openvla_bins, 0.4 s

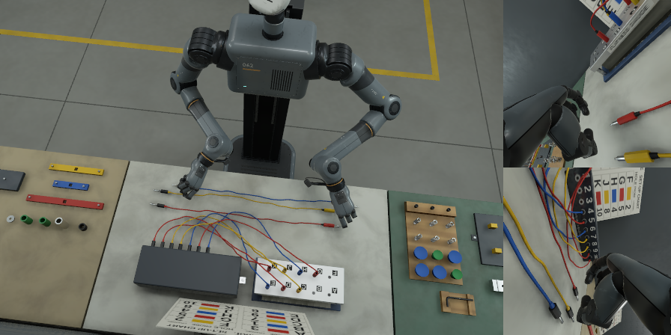R -262 79 1434, -73 37 57, -7 80 -60, 11, tips 18 26 106, 26 64 108, 6 44 74, -13 40 66. L 340 181 1389, 36 50 79, -23 -77 60, 13, tips 17 -26 108, 26 -67 109, 6 -44 75, -13 -40 66. Base. Camera 1394, 3 -44 -90

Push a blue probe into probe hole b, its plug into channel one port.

122 116 147 126 143 156 33 128 127 129 128 129 129 128 128 128 128 128 128 149 97 164 137 194 115 35 128 128 128 128 128 128 128 128 128 128 128 128 128 128 128
